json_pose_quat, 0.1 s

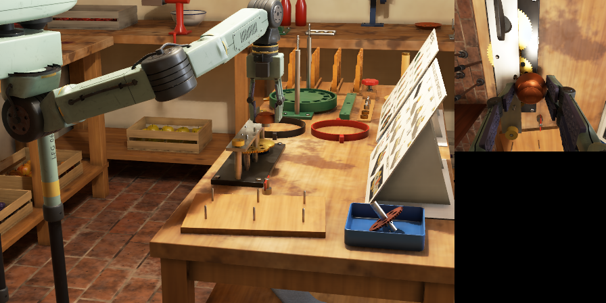R 587 417 143, 1 0 -100, 94 34 1, 50. Base. Camera 1512 -1152 603, -53 80 -29, 84 55 -1
{"arm": {"position": [0.587, 0.417, 0.143], "rotation": [0.003, 0.573, 0.820, 0.003], "gripper": 0.050}, "base": [0.000, 0.000, 0.000]}

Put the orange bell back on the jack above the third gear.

{"arm": {"position": [0.558, 0.415, 0.146], "rotation": [0.000, 0.573, 0.820, -0.001], "gripper": 0.041}}
